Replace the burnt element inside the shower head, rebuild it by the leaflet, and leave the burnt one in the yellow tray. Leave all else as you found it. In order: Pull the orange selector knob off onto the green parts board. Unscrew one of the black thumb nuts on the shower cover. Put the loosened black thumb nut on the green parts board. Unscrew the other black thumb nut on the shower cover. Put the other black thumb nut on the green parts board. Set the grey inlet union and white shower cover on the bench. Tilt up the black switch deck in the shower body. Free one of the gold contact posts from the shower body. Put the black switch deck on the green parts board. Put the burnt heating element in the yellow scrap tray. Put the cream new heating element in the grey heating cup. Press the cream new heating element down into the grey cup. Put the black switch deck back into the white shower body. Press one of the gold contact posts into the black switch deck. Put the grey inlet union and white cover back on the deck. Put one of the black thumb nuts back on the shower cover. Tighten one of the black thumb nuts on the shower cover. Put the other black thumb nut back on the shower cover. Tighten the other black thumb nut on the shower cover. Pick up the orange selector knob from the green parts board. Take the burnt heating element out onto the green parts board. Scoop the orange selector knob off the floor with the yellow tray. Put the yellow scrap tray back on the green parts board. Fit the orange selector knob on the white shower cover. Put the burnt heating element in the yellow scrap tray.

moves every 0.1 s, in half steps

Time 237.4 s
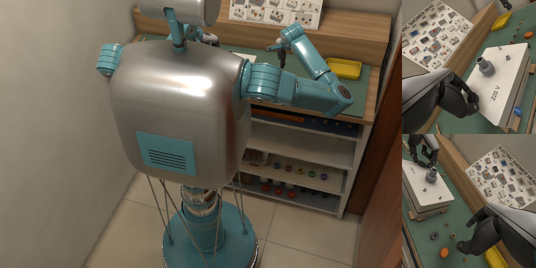C548 R557753566500600500498500600024t515519624i516575626m506544574e586727479 L486765600500600500429500430012t514471624i516432625m506456564e419747542

L500500500500468500500t502493498i500504499
L503500501501468502500t502492498i500505499m500500499
L502500499501468502500t502491498i500506499
L500500500500468500500t503490498i501507499m500499498
L500500500500468500500
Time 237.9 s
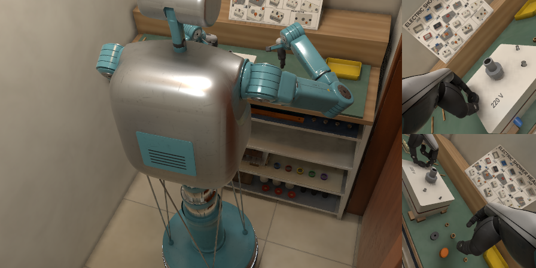C548 R557753566500600500498500600024t515519624i516575626m506544574e586727479 L486765600501600500452500412011t515470624i516433625m506455563e423748538

L500500500500474500500t502489497i501508498
hold
hold
Lt502491498i500506499
Lt502495499i500503499
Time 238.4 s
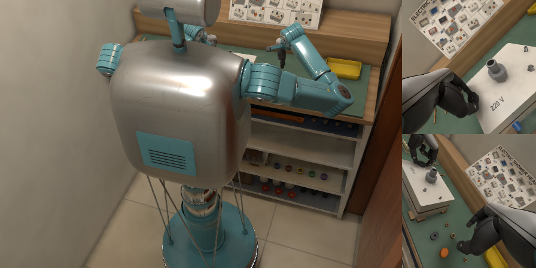C548 R557753566500600500498500600024t515519624i516575626m506544574e586727479 L486765600501600500459500409011t515470624i515433625m506455563e425749537

L500500500501496502500t502496499i500502499m500501502
L500502500501474502500
L500502500500450500500m500501503
L502500499500438500500t501494499
L502500499500434500500i501504500
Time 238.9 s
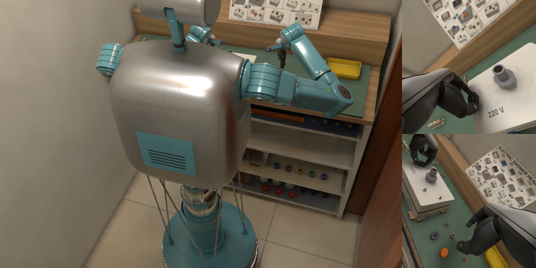C548 R557753566500600500498500600024t515519624i516575626m506544574e586727479 L486765600500600500492500400012t515471624i515432624m506456566e431749534

L500500500500434500500t502492498i501505499m500500499
L500500500500438500500t502491498i501506499
L500500500501460502500t502490498i500507499m500499498
Lt502489497m500499498
Li501507498
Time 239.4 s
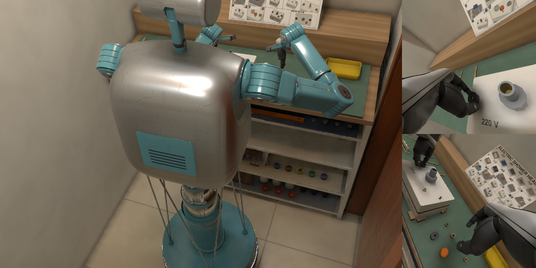C548 R557753566500600500498500600024t515519624i516575626m506544574e586727479 L486765600500600500527500404011t514470624i515433625m506455563e441746533

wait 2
L500500500t501495499i500504500
Lt500500501i499500500
Lt500501500i500499500
Lt500502500i500499500
Lt500502499i500498500
Lt500503499i500497500
Lt501508500i500494500m500501504
Lm500500506
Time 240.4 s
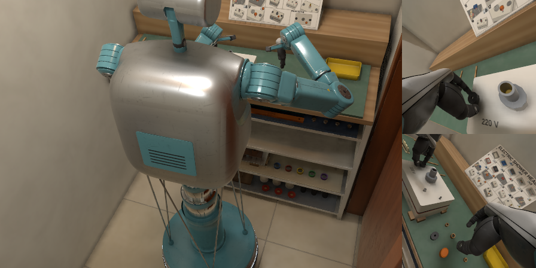C548 R557753566500600500498500600024t515519624i516575626m506544574e586727479 L486765600500600500527500404018t514475624i515429625m506455564e441746533

Li500498500m500500506
Lm500500506
Lm500501505
Lm500501504
hold
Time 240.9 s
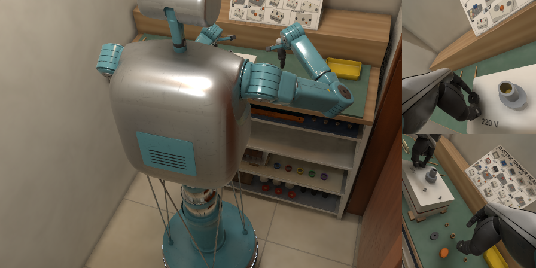C548 R557753566500600500498500600024t515519624i516575626m506544574e586727479 L486765600500600500527500404024t515480624i515426625m506456573e441746533

hold
Lm500500501
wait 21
Le487498515
Le466490540
Le450482559
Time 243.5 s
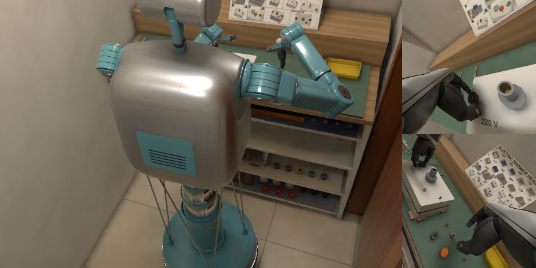C548 R557753566500600500498500600024t515519624i516575626m506544574e586727479 L486765600500600500527501404024t515480624i515426625m506457574e438746536

L500500500e447472565
Le451466565
Le455458563
Le460454561
Le465448556
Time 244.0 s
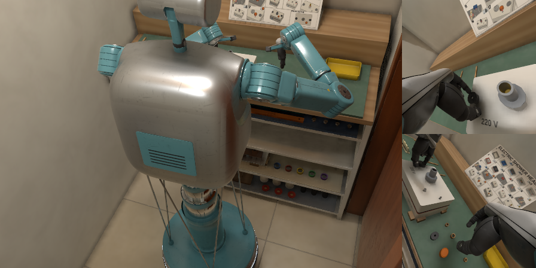C548 R557753566500600500498500600024t515519624i516575626m506544574e586727479 L486765600500600501527501404024t515480624i515426625m506456574e426736552

Le470442554
Le476436551
Le480434547
L498500501e488450530
hold
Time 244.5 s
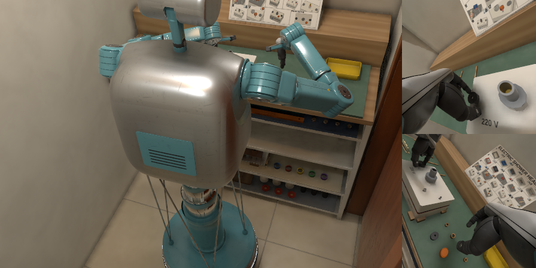C548 R557753566500600500499500600024t515519624i516575626m506544574e586727479 L486765600500600501527501404024t515480624i515426625m506456574e420721564

hold
hold
hold
L500500500500506500500
L503500501500528500500
L503500501500552500500
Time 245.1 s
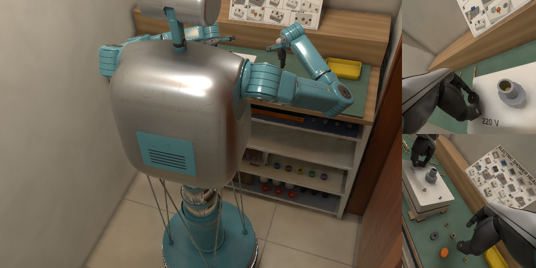C548 R557753566500600500498500600024t515519624i516575626m506544574e586727479 L486765600500600500520500402024t515480624i515426625m506456574e418721564

L501498502500564500500
L501500502500564500500
L502500499499564498500
L502500499499564498500
L500498500499564498500
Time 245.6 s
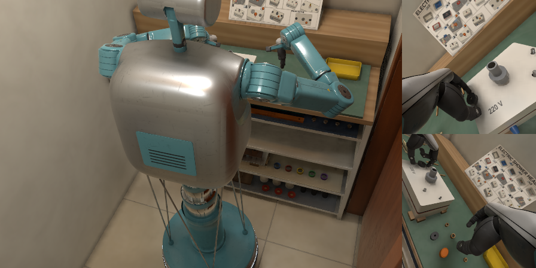C548 R557753566500600500498500600024t515519624i516575626m506544574e586727479 L487765600500600500463500407024t515480624i515426625m506456574e405718566

L501500502500566500500
L499500503500564500500
L499500503499560498500
L500500500499558498500
L498500501500556500500
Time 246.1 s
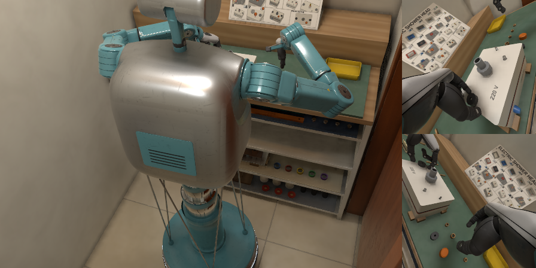C548 R557753566500600500498500600024t515519624i516575626m506544574e586727479 L487765600500600500420500441024t515480624i515426625m506456574e397714566

L498498501500554500500
L499500503500550500500
L501500502500548500500
L500500500500548500500
L500500500500554500500
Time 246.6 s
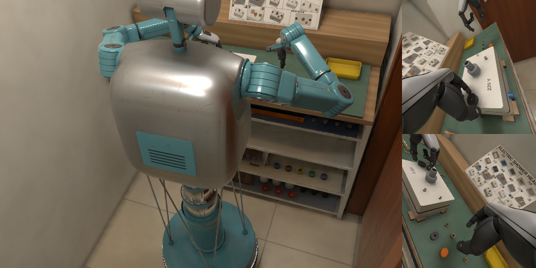C548 R557753566500600500498500600024t515519624i516575626m506544574e586727479 L487765600500600500402500482024t515480624i515426625m506456574e398711568

L499500498500560500500
L500500500500564500500
L502500499500548500500
L502500499500524500500
hold
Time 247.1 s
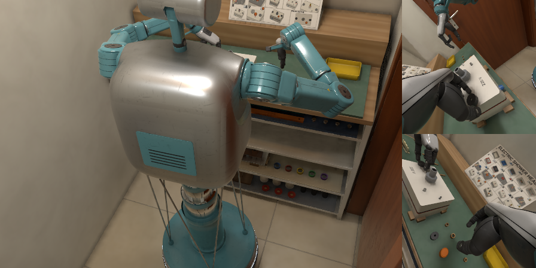C548 R557753566500600500498500600024t515519624i516575626m506544574e586727479 L487765600500600500403500524024t515480624i515426625m506456574e406711569

hold
L500500500
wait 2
Lt500499500i500499500
L500500500t500495500i500504500
hold
Lt500495500
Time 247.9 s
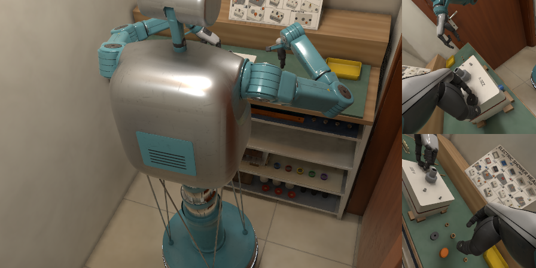C548 R557753566500600500498500600024t515519624i516575626m506544574e586727479 L487765600500600500403500524019t515477624i515429625m506456574e406711569

Lt500496500i500504500
Lt500496500i500504500
Lt500496500
Lt500496500i500504500
Lt500501500i500502500
Lt500497499i500503499
Lt500492498i501507498m500500497
Lt501489497i502509497
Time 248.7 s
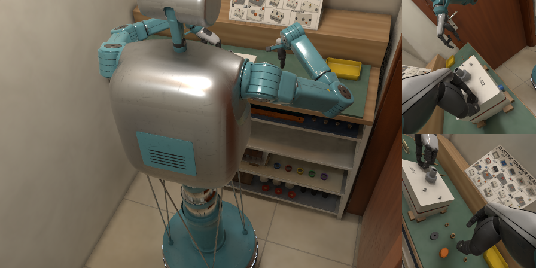C548 R557753566500600500498500600024t515519624i516575626m506544574e586727479 L487765600500600500403500524013t515473624i515434625m506456574e406711569

Li501509498m500500497
Lm500500497
Lm500500497
Lm500500497
Lm500500497
hold
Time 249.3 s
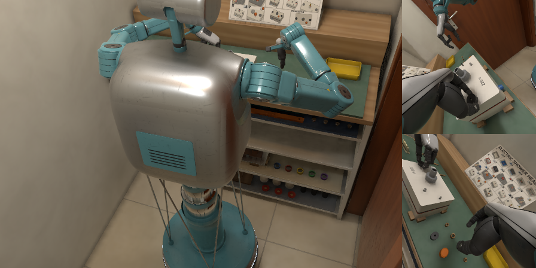C548 R557753566500600500498500600024t515519624i516575626m506544574e586727479 L487765600500600500403500524011t516472624i515434625m507456567e406711569

Lm500500497
hold
Lm500500497
hold
hold
Lm500499499
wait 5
L500500500500494500500
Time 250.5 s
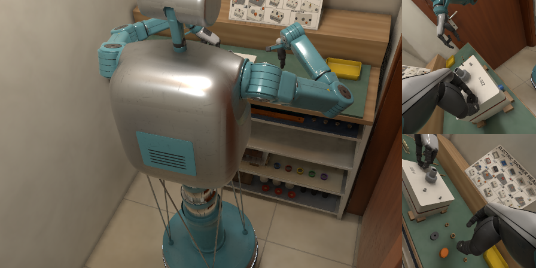C548 R557753566500600500498500600024t515519624i516575626m506544574e586727479 L487765600500600500403500524012t516472624i515434625m507455563e406711569

L500500500500472500500
L500500500500448500500
L500500500500436500500
L500500500500436500500
L500500500500442500500
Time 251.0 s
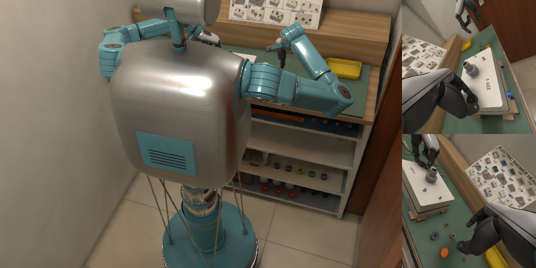C548 R557753566500600500498500600024t515519624i516575626m506544574e586727479 L487765600500600500403500478012t515471624i515434625m507455563e398711568

L500500500500446500500
L500500500500448500500
L500500500500446500500
L500500500500440500500
L500500500500434500500
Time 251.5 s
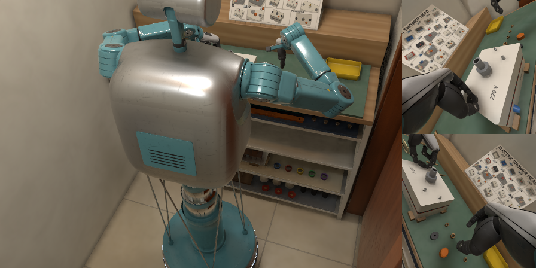C548 R557753566500600500498500600024t515519624i516575626m506544574e586727479 L487765600500600500425500434012t515471624i515434625m507455563e397714566

L498500501500432500500
L500500500500430500500
L500500500500428500500
L500500500500426500500
L500500500500426500500
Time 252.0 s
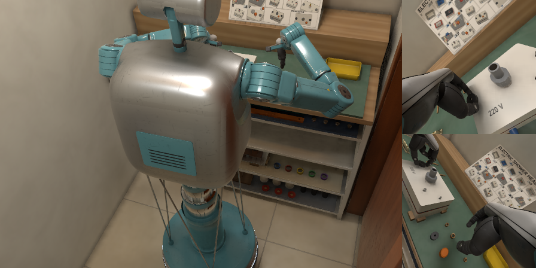C548 R557753566500600500498500600024t515519624i516575626m506544574e586727479 L487765600500600500479500402012t515471624i515434625m507455563e407720565

L501500502500424500500
L500500500501422502500
L500500500501438502500
hold
L500500500500492500500
